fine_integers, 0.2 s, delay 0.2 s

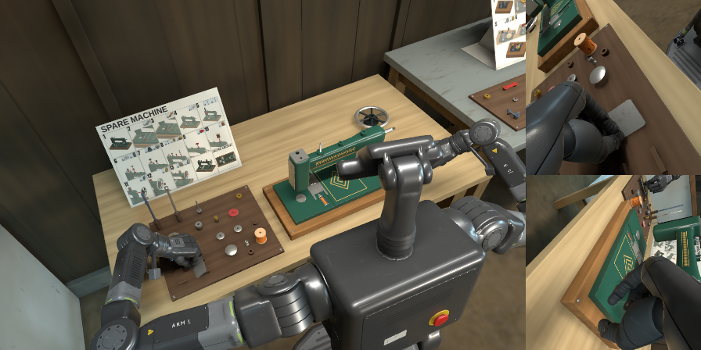R 364 -363 108, 50 3 -86, -5 100 0, 10, tips 15 29 124, 15 64 125, 6 43 75, -10 40 66, -22 39 59. L 383 391 18, 0 0 -100, -6 100 0, 0, tips 10 -44 123, 17 -46 124, 6 -44 74, -9 -40 66, -22 -39 59. Base. Camera -245 318 1036, 64 -18 -75, -36 -93 -8
36384,-36320,10802,-625,26139,222,974,1483,2922,12438,1529,6450,12527,625,4344,7463,-976,3993,6575,-2168,3925,5930,38292,39124,1790,881,-31371,-32,0,996,-4443,12326,1745,-4630,12403,625,-4353,7395,-947,-3981,6611,-2152,-3912,5923,0,0,0

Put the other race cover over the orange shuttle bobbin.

36384,-36311,10810,-621,26143,238,1000,1471,2960,12444,1477,6524,12595,621,4330,7457,-981,4021,6513,-2158,3926,5937,38327,38829,2319,885,-31373,-32,52,1503,-4348,12449,1652,-5061,12563,627,-4354,7406,-949,-3973,6612,-2141,-3913,5930,1,0,-3
